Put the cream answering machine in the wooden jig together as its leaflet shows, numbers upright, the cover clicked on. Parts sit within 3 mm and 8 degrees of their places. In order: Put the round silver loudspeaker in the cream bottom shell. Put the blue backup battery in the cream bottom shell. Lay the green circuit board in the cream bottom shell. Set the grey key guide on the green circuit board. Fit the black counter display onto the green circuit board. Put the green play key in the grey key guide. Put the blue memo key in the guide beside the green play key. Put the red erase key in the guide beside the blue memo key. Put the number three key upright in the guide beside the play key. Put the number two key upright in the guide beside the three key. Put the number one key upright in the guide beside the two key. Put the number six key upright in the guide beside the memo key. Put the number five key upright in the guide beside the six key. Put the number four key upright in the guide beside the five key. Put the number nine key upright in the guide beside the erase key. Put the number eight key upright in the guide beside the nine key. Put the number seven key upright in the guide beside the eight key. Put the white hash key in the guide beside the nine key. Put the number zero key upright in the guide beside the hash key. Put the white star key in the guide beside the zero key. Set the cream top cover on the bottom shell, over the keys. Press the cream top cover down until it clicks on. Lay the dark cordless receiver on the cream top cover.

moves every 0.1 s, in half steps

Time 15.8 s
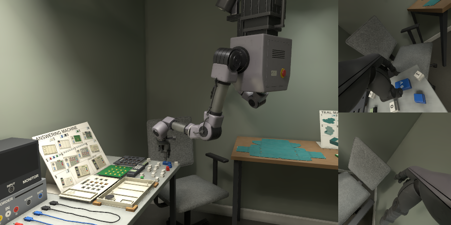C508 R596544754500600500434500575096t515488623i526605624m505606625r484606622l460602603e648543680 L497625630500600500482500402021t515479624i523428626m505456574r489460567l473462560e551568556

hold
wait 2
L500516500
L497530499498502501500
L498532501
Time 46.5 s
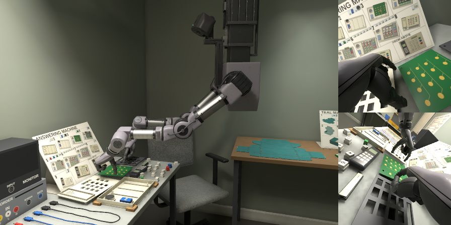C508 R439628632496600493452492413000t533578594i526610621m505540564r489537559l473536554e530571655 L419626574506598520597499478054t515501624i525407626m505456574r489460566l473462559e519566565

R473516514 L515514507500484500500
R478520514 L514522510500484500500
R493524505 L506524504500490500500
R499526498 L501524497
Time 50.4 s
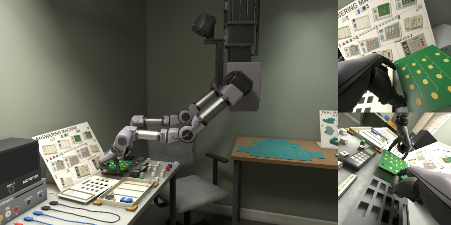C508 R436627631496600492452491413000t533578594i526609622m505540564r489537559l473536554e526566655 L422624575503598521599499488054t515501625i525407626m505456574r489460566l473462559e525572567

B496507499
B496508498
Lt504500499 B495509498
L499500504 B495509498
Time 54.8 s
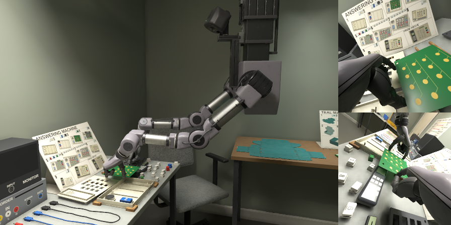C508 R450627607495600492449491415000t533578594i526610621m505540564r489537559l473536554e541567629 L434624552504598520599499484054t515500624i525407626m505456574r489460566l473462559e536572540

B496509498
B496509498
B495509498
Ri501508497 B495508499
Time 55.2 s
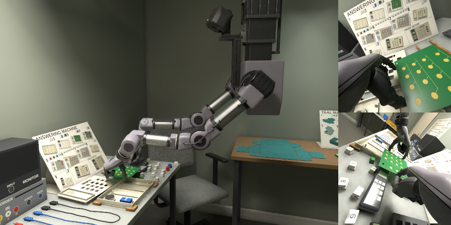C508 R452627604495600492448491415000t533578594i526610621m505540564r489537559l473536554e543567625 L435624549504598520599499483054t515501624i525407626m505456574r489460566l473462559e537572536

B496507499
B497506499
Lt503500501 B498505499
B498503499
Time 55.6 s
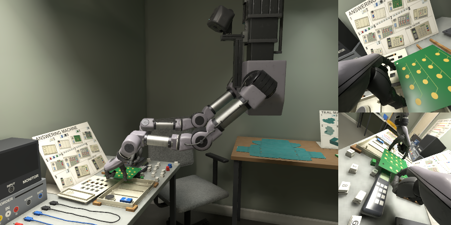C508 R453627602495600492448491415000t533578594i526610621m505540564r489537559l473536554e544567622 L436624547504598520599499483054t515501624i525407626m505456574r489460566l473462559e538572534

B499502499
hold
hold
B499502500
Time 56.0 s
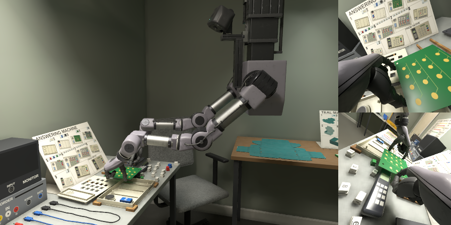C508 R453627602495600492448491415000t533578594i526610621m505540564r489537559l473536554e544567622 L436624547504598520599499483054t515501625i525407626m505456574r489460566l473462559e538572533

B498504499
R500500494 Lt504500500 B497505499
Ri501508496 B497506499
Lt504500499 B496507499
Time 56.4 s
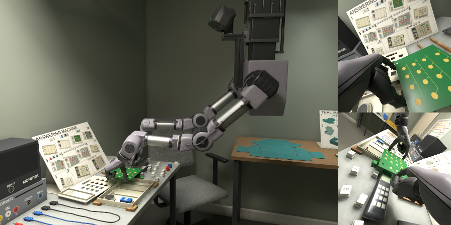C508 R454627600495600492448491415000t533578594i526610621m505540564r489537559l473536554e545566620 L437624545504598520598499483054t515501625i525407626m505456574r489460566l473462559e539572532

B496508498
B496509498
Lt503500500 B495509498
B495509498
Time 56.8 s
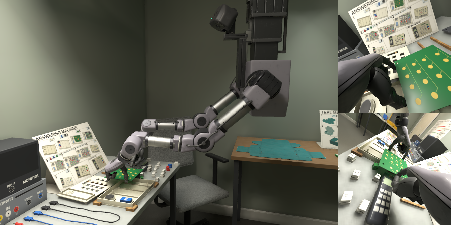C508 R456627597495600492447491416000t533578594i526610621m505540564r489537559l473536554e547566617 L439624542505598520598499482054t515501624i525407626m505456574r489460566l473462559e540572528

B495509498
B495509498
Lt503500501 B495509499
Ri501509496 B496508499
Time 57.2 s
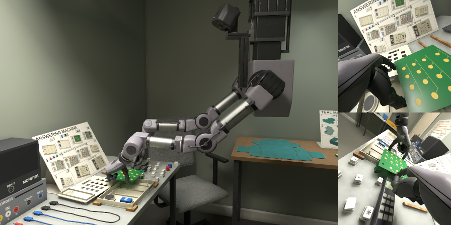C508 R458627594495600492447491416000t533578594i526610621m505540564r489537559l473536554e549566613 L440624539505598520598499482054t515501624i525407626m505456574r489460566l473462559e542572524

B497507499
B497506498
B497505498
Lt503499500 B497505499
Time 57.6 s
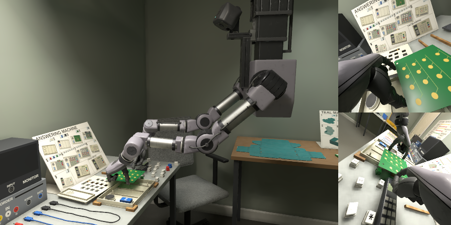C508 R459627592495600492446491416000t533578594i526610621m505540564r489537559l473536554e550566610 L441624537505598520598499481054t515501625i525407626m505456574r489460566l473462559e543572522

hold
hold
B500501500
B499502499
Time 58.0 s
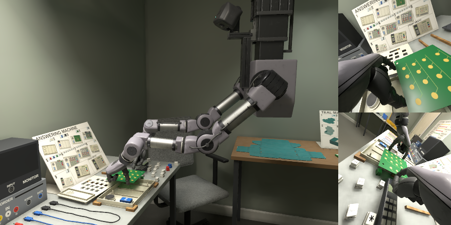C508 R459627592495600493446491416000t533578594i526610621m505540564r489537559l473536554e551566609 L441624537505598520598499481054t515500624i525407626m505456574r489460566l473462559e543572521

Lt503500500 B498503499
Ri501510496 B498504499
B497505499
B497507499
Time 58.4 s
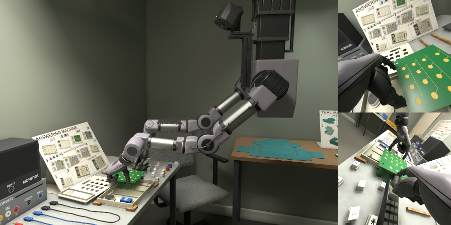C508 R460627590495600492446491416000t533578594i527611621m505540564r489537559l473536554e551566608 L442624535505598520598499481054t515501624i525407626m505456574r489460566l473462559e544572520

B496508499
B496509498
B495509498
B495509498
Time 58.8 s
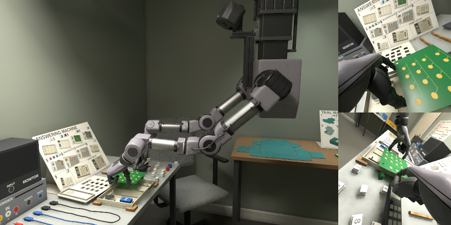C508 R462627587495600492446491417000t533578594i527611621m505540564r489537559l473536554e553566605 L443624532505598520598499480054t515501624i525407626m505456574r489460566l473462559e545572516

B495509498
B495509498
B495509498
B496508499
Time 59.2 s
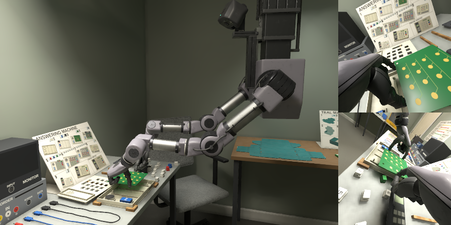C508 R464627584495600492445491417000t533578594i527611621m505540564r489537559l473536554e555566601 L445624529505598520598499480054t515501624i525407626m505456574r489460566l473462559e546572512

B496507499
B497506499
B497505499
B498504499
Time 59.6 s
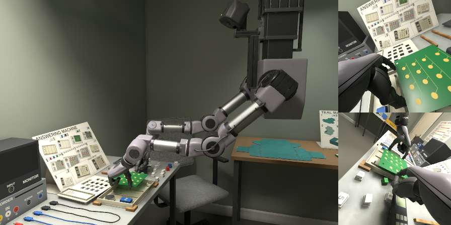C508 R465627581495600493445491417000t533578594i527611621m505540564r489537559l473536554e556566598 L446624527505598520598499480054t515501624i525407626m505456574r489460566l473462559e547572510

hold
B500501499
B499501500
B499502500
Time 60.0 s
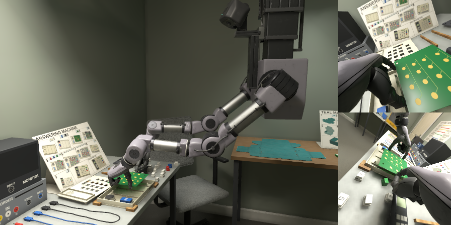C508 R465627581495600493445491417000t533578594i527611621m505540564r489537559l473536554e557566598 L446624526505598520598499479054t515501624i525407626m505456574r489460566l473462559e547572509

Lt503501501 B498504499
B497506499
B497507499
B496507499
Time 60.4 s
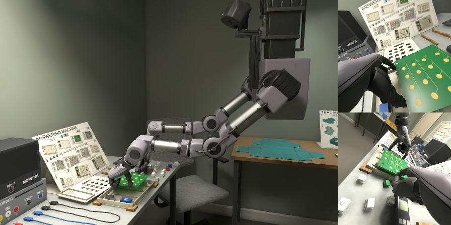C508 R466627579495600492445491417000t533578594i527611621m505540564r489537559l473536554e557566595 L447624524505598520598499479055t515501625i525407626m505456574r489460566l473462559e548572507

Ri501508495 B496508498
Lt504499499 B495509498
Ri501508496 B495509498
Ri501507497 B495509498
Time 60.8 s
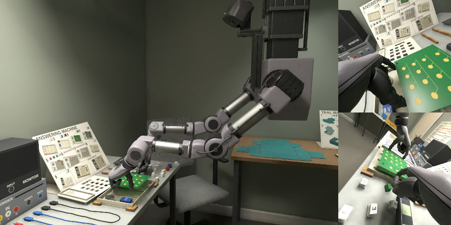C508 R468627576495600493444491418000t533578594i526610621m505540564r489537559l473536554e559566592 L448624521505598520598499479054t515500624i525407626m505456574r489460566l473462559e549572504

B496509498
Ri501507497 B496508498
B496507499
Ri501507497 Lt503500500 B496506499
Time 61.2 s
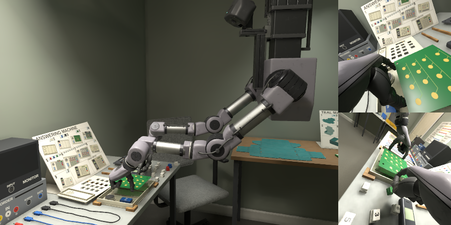C508 R469627573495600493444491418000t533578594i526610621m505540564r489537559l473536554e561566589 L449624519505598520598499478054t515501624i525407626m505456574r489460566l473462559e550572500

B497505499
B498504499
Ri501508497
Lt503500501
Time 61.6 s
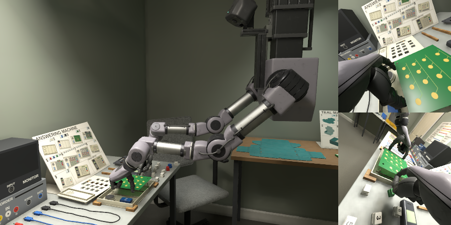C508 R470627572495600493443491418000t533578594i526610621m505540564r489537559l473536554e561566587 L450624518505598520598499478054t515501624i525407626m505456574r489460566l473462559e551572499

Ri501507497
Ri501508497
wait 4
Lt503500500
Ri501508496
Li500499500
hold
L501502504
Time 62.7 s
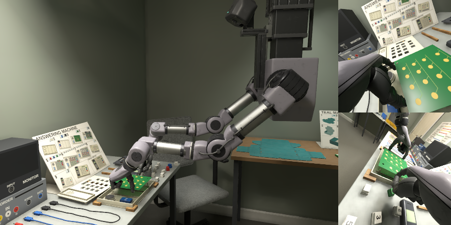C508 R469627572495600493443491418000t533578594i526610621m505540564r489537559l473536554e561566587 L450624518505598520597499478054t515501625i525406626m505456574r489460566l473462559e551572499

R499504496 L500512506
R497508499i501509496 L498522507
R497508499 L497524510
R497508499 L496522508i500501500
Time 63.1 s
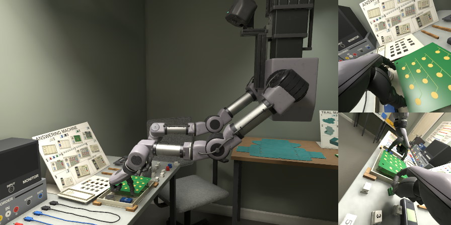C508 R469628572495600493443491418000t533578594i526610621m505540564r489537559l473536554e561566588 L449628518506598520597499478054t515501625i525406626m505456574r489460566l473462559e550571499

R499508496 L500518506
L500514506502500499500
R499504496 L502512506
R499504496 L499512504
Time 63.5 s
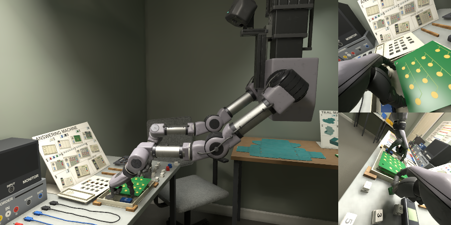C508 R469629573495600492444491418000t533578594i526610621m505540564r489537559l473536554e560565588 L449631519506598520597499478054t515501625i525407626m505456574r489460566l473462559e549570499

R501502497 L498508501
R503500501 L499502498t503500500
R504500505 L499500496
R505498507 L499498496
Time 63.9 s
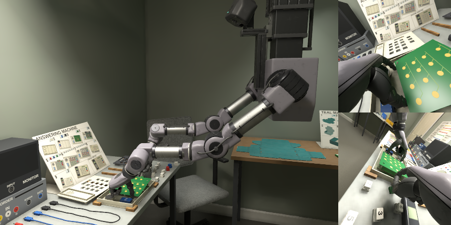C508 R469629573495600492444491418000t533578594i527616619m505540564r489537559l473536554e561566588 L449632518506598521597499478054t516501624i525407626m505456574r489460566l473462559e549569499

R503494509 L498496494
R503494509i500502499 L498494494t501499499
R503498508i499495502 L499496496t499500500
Ri499493503 Lt498500500
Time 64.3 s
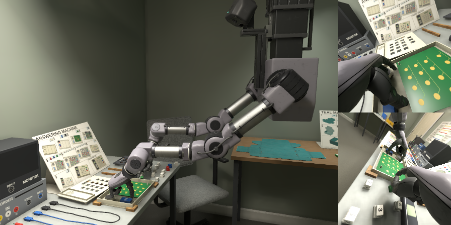C508 R470628575495600492444491418000t533578594i527616619m505540564r489537559l473536554e561567589 L449631517506598521597499478054t517501624i525407626m505456574r489460566l473462559e549570498

Ri499493503
Lt498500500
R498496501i500498501 L500498500498500501500
R502484506 L500484500491500503500
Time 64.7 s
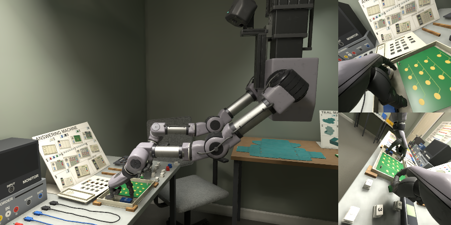C508 R470628575495600492444491418000t533578594i526610621m505540564r489537559l473536554e561567589 L449631517506598519597499478054t515501624i525407626m505456574r489460566l473462559e549570498

R503472509 L501472502483500506500
R505468513 L502466506481500507500
R504472511 L501472504482500504500
R502484506 L499482503
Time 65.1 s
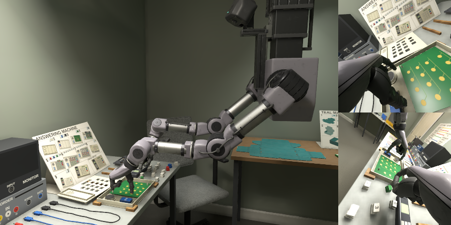C508 R471622577495600493444491418000t533578594i526610621m505540564r489537559l473536554e563569589 L449624517502600507597500478054t515501624i525407626m505456574r489460566l473462559e552572502

hold
R500498500
hold
R500500500
hold
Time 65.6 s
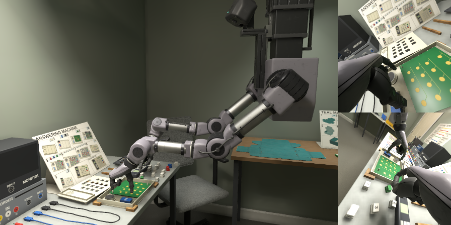C508 R471621577495600492444491418000t533578594i526610621m505540564r489537559l473536554e563569589 L449624517502600507597500478054t515501624i525407626m505456574r489460566l473462559e551571503

R500496500 L501498497498502501500t500502500i500498500
R501474502 L504488486498506501500t500504500i500495500
R503450508502504499500 L508478474500512500500t500501500i500498500
R506432523501510497500 L508478463500518500500t500503500i500497500
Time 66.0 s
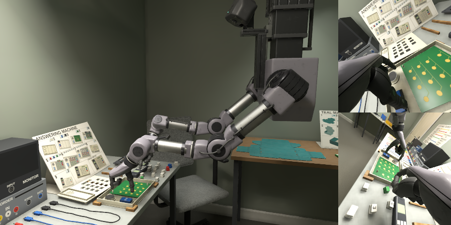C508 R471616578495600493443491418000t533578594i526610621m505540564r489537559l473536554e564569589 L449622515501600506596500473059t515504624i525403626m505456574r489460566l473462559e552572501

R513430544501516497500 L511486458498522501500t500503500i500498500
R523440570501526497500 L514492450498524501500i500497500
R530448589501534497500 L517496445498526501500
R533456599501536497500 L516500443498526501500
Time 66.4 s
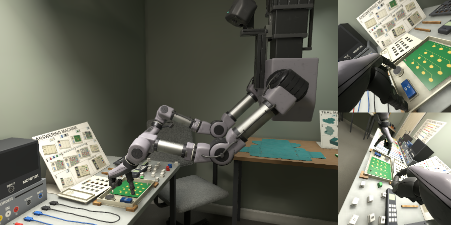C508 R475603592495600495429493430000t533578594i526610621m505540564r489537559l473536554e568574594 L452619504501600504590501457063t515507624i525401626m505456574r489460566l473462559e553575492

R532458603501536497500 L516502443500526500500
R534458601501536497500 L513500442500526500500
R533460599501536497500 L513500442498528501500
R531458599502538495500 L514498444498528501500
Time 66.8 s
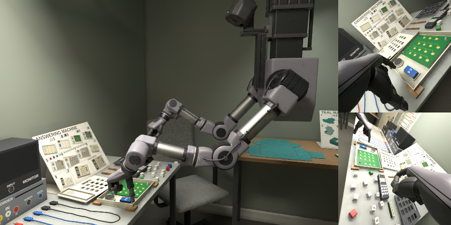C508 R482593614495600497413494452000t533578594i526610621m505540564r489537559l473536554e575579606 L455620492501600502580500440063t515507624i525401626m505456574r489460566l473462559e553575481

R532458601502538495500 L517498445498526501500
R531458599501536497500 L514500444498526501500
R532460601501536497500 L515500442500526500500
R532458603501538496500 L515500442500526500500
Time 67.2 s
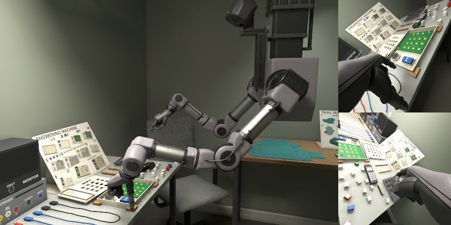C508 R489585635497600499403497477000t533578594i526610621m505540564r489537559l473536554e579578621 L459620480501600501567500425063t515507624i525401626m505456574r489460566l473462559e552573470

R532458603501538496500 L513500442498526501500
R532458601501536497500 L514500450499524503500
R530460597501536497500 L514500455501522502500
R525466582501530497500 L511500460500518500500
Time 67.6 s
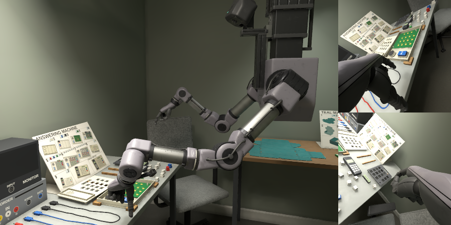C508 R496576657499600500400499505000t533578594i526610621m505540564r489537559l473536554e584573637 L462620469499600500552501415063t515507624i525401626m505456574r489460566l473462559e550569462

R517474560501522497500 L506500468500514500500
R509486531 L504500482
R504496511500504500500
hold
